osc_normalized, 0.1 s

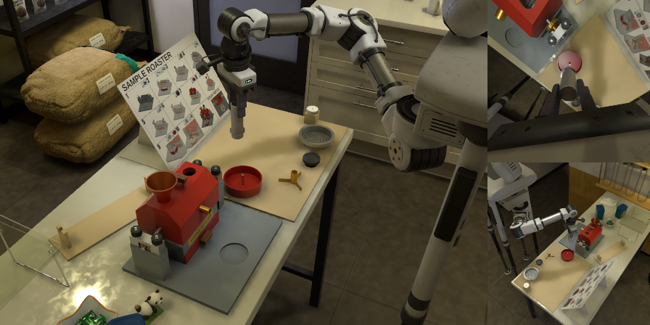R 672 110 281, 0 -1 -100, 91 -42 0, 31. Base. Camera 73 991 947, 43 -66 -62, -84 -55 0

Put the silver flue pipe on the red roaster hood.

[0.029, 0.168, 0.030, -0.002, 0.005, 0.004, 0.99, 0.000, 0.000, 0.000]
